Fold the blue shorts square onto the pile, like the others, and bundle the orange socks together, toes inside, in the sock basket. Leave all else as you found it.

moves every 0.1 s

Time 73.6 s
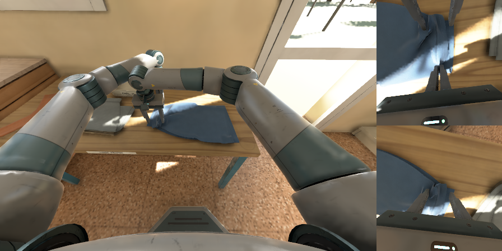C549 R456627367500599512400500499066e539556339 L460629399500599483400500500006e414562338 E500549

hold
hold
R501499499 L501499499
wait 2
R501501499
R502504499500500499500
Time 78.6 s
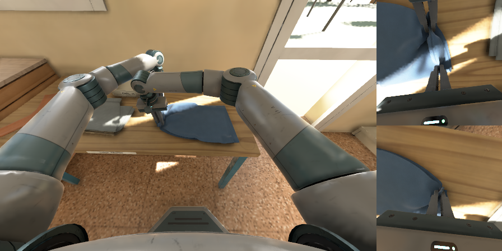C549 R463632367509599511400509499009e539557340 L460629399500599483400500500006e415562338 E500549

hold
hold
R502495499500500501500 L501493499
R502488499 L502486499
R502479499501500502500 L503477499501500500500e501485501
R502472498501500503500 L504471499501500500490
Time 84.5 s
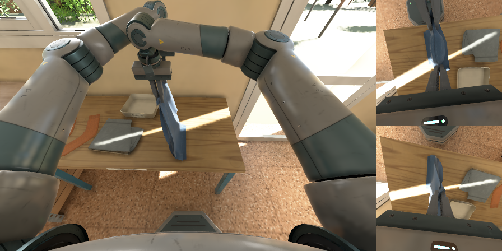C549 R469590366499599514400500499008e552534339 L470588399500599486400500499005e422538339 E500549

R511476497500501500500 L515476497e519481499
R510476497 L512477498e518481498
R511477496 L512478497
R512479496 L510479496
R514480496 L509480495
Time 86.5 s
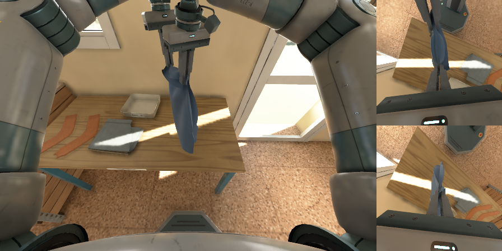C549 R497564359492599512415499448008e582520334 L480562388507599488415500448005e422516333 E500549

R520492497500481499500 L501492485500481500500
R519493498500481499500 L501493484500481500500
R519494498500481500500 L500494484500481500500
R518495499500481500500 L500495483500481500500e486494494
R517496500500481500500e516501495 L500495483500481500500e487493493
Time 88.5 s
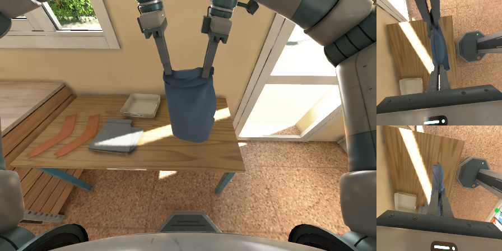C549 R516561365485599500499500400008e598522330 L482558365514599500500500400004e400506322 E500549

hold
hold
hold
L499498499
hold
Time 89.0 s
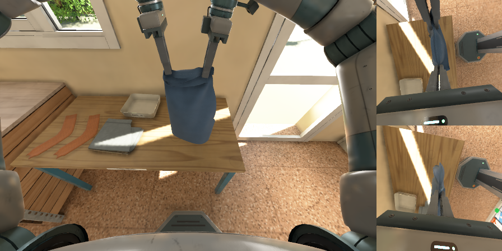C549 R516561365485599500499500400008e598522330 L482558365514599500500500400004e400506322 E500549

hold
hold
hold
hold
hold
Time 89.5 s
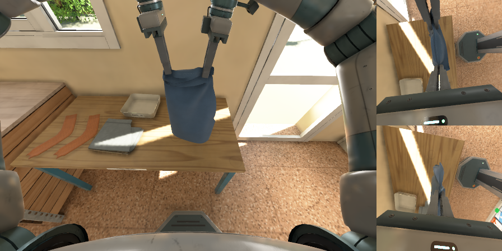C549 R516561365485599500499500400008e598522330 L482558365514599500500500400004e400506322 E500549

hold
hold
hold
hold
hold
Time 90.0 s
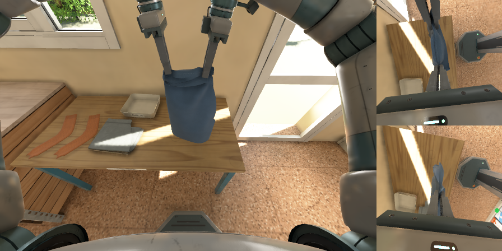C549 R516561365485599500499500400008e598522330 L482558365514599500500500400004e400506322 E500549

hold
hold
hold
hold
hold
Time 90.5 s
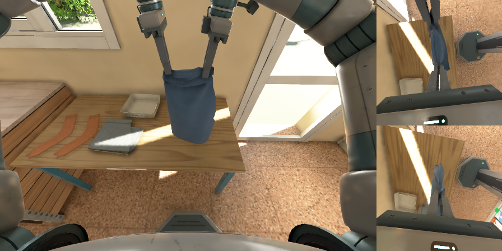C549 R516561365485599500499500400008e598522330 L482558365514599500500500400004e400506322 E500549

hold
hold
hold
hold
hold
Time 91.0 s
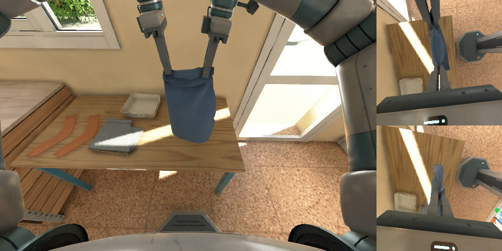C549 R516561365485599500499500400008e598522330 L482558365514599500500500400004e400506322 E500549

hold
hold
B500501500
B501505500
R500499498 B502512499
B503519498
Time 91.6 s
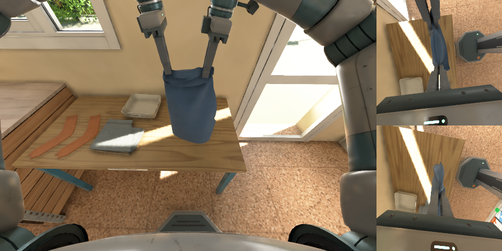C549 R515561365485599500499500400008e597522330 L482558365514599500500500400004e400506322 E500549

B503527497
B504534497
L497499498 B506541496
B507546496
B507552495
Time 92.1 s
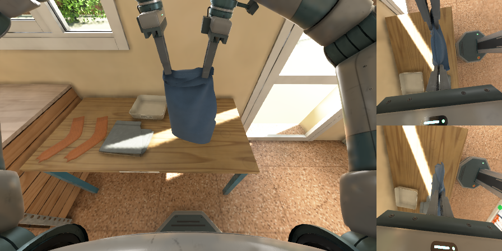C549 R515561365485599500499500400008e600523330 L482558365514599500500500400004e402506321 E500549

B508557495
B509561495
B509564494
B509568494
B510570494
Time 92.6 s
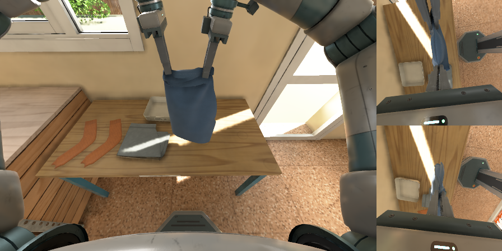C549 R515561364485599500499500400008e601523329 L482558365514599500500500400004e403506321 E500549

B510571494
B510571493
B510571493
B510569494
B509567494
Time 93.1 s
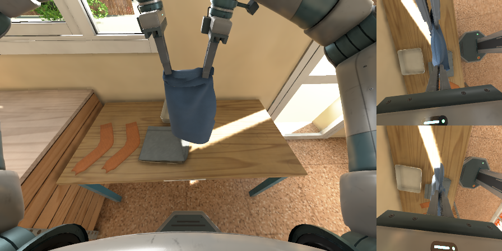C549 R516561364486599500499500400008e601523329 L482558365514599500500500400004e404506321 E500549

B509565494
B509562494
B508557495
B507552496
B507546496
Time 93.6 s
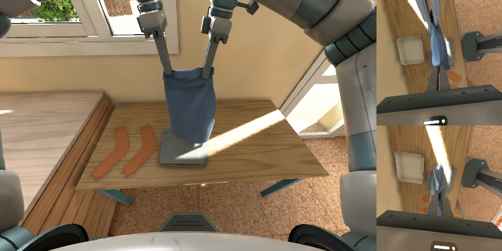C549 R516561364486599500499500400008e601522329 L482558365514599500500500400004e403506321 E500549

B506540496
B504534497
B503527498
B503519498
B502512499
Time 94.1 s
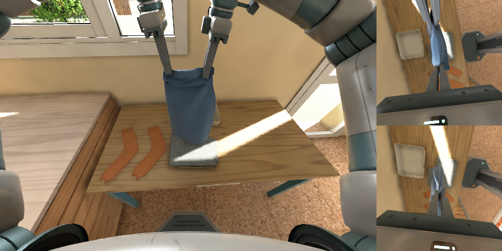C549 R516561364486599500499500400008e599523330 L482558365514599500500500400004e402506322 E500549

hold
hold
hold
hold
hold
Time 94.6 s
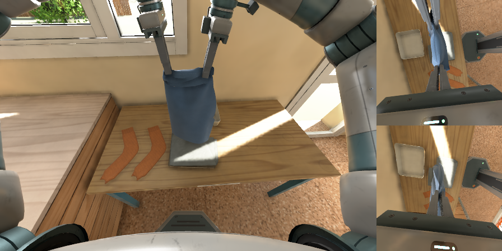C549 R516561364485599500499500400008e597523330 L482558365514599500500500400004e400506322 E500549

hold
hold
hold
L501499498
hold
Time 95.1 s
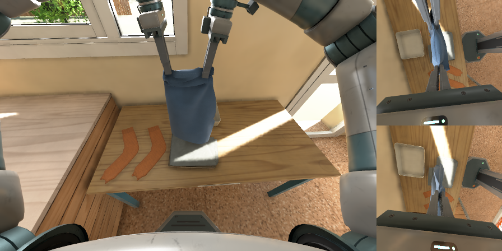C549 R516561364485599500499500400008e598523330 L482558365514599500500500400004e400506322 E500549

hold
hold
hold
hold
hold
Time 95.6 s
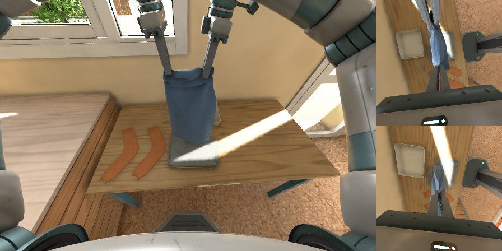C549 R516561364485599500499500400008e598523330 L482558365514599500500500400004e400506322 E500549

hold
hold
hold
hold
hold
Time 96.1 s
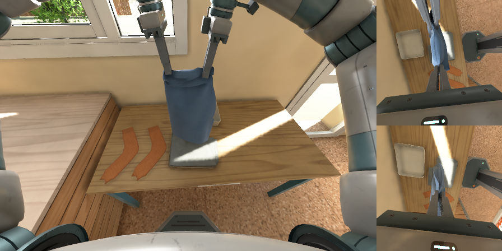C549 R516561364485599500499500400008e598523330 L482558365514599500500500400004e400506322 E500549

hold
hold
hold
hold
hold
hold
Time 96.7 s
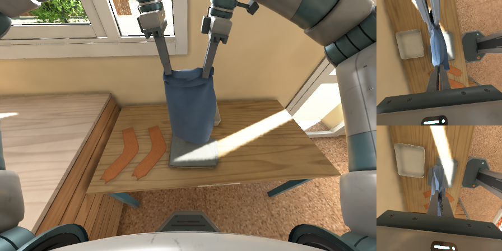C549 R516561364485599500499500400008e598523330 L482558365514599500500500400004e400506322 E500549

hold
hold
hold
hold
hold
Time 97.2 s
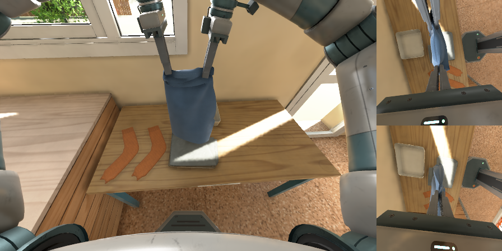C549 R516561364485599500499500400008e598523330 L482558365514599500500500400004e400506322 E500549

hold
hold
hold
R502499508 L501499508
R503499518 L503499517
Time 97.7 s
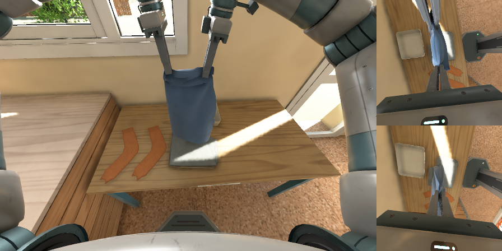C549 R516561366485599500499500400008e598523330 L482558367514599500500500400004e401506322 E500549

R504499525500499499500 L504500523
R505500525 L504501524500499500500
R504499523 L503501522
R504499520 L503500519
R503499517501499500500 L503500517
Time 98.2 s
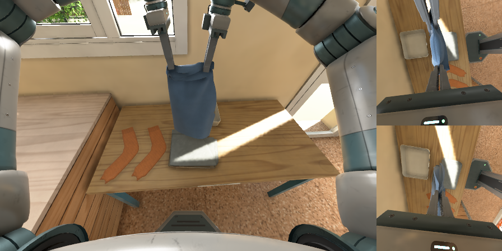C549 R518561377486599500500500400008e593523331 L484559377514599500500499400004e407508326 E500549

R503500516 L502501516e515502506
R502501515 L502504516
R502503515 L502505515
R502505513 L502506513
R502506511 L501506511
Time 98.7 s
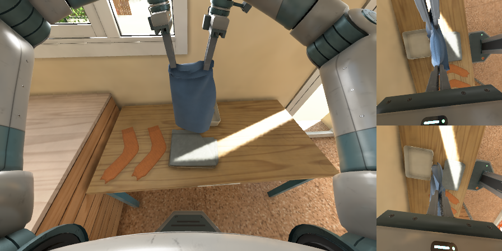C549 R519563384486599500501500400008e590524333 L485561384514599500500500400004e412510328 E500549

R501507507 L501507507
R501507503 L500507503
R500509499 L499509499
R499510497 L499510496
R499511495 L498511494
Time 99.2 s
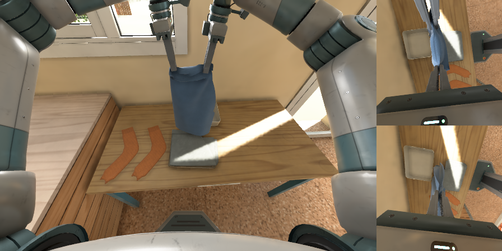C549 R518568386486599500501500400008e590527333 L485565385514599500500500400004e412512329 E500549

R498511493 L498512493
R498511491 L498512492
R498511490 L498511491
R498510489 L497509489
R497508487 L496508487e492502498
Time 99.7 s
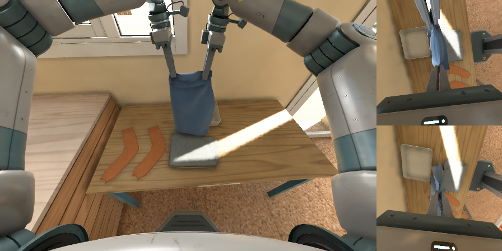C549 R518573382486599500501500400008e593530333 L484571382514599500500500400004e408515329 E500549

R496507484 L496507484
R496506481 L496506481
R496505480 L496505479
R496505479 L495505479
R496505479 L495505479
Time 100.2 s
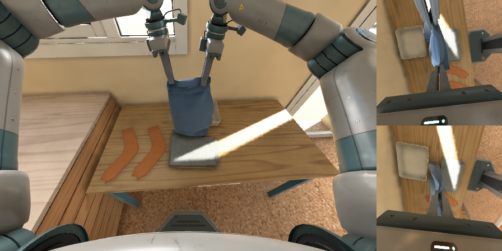C549 R516576374486599501500501400008e596532333 L482574374514599500500500400004e402515327 E500549

R496505479 L496505480
R496504480 L496505479
R496504479 L496504479
R497504479 L496504479e491499496
R497504479 L496504480
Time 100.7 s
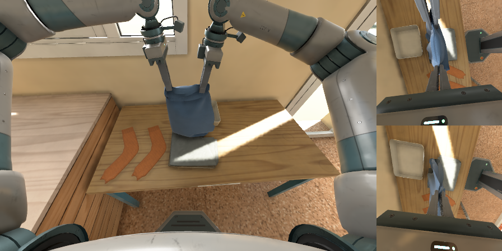C549 R514579365486599501500501400008e599533332 L480577365514599500500500400004e396516325 E500549

R497505481 L497505481
R497506482 L497507481
R498508483 L498508482
R499509483 L498510483
R500511483 L499512484
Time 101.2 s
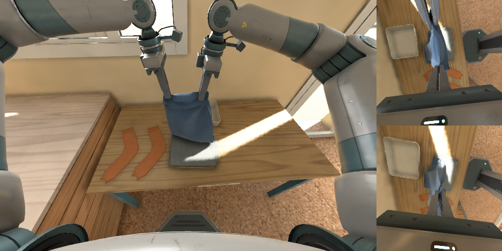C549 R513583358486599501500501400008e601535332 L479581358514599500500500400004e392516323 E500549

R500513484 L499513484
R500515484e505507499 L500515484
R500515486 L500515486
R500510490 L500511490
hold
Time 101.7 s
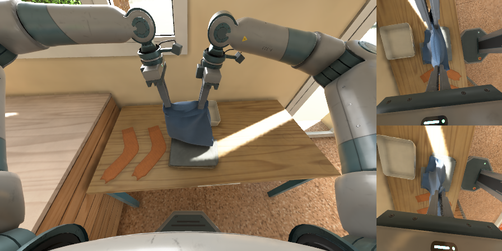C549 R513589353486599500500500400008e603538331 L479587352514599500500500400004e390519323 E500549

hold
hold
hold
hold
hold
